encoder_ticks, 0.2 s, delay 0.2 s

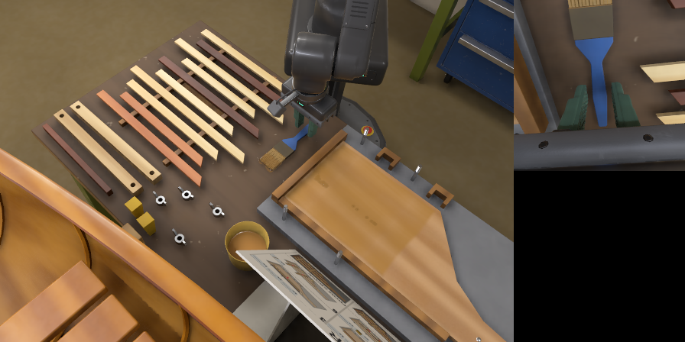R joints 1 34 111 4 39 33, 403 -61 23, -7 5 -100, -60 -80 0, 27. Torso joints 447. Base. Camera 1040 -97 846, -52 -6 -85, -14 99 2
2059,2432,3316,2095,2488,2421,27,447,0,0,2048

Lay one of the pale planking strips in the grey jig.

2060,2406,3310,2093,2518,2424,27,447,0,0,2048
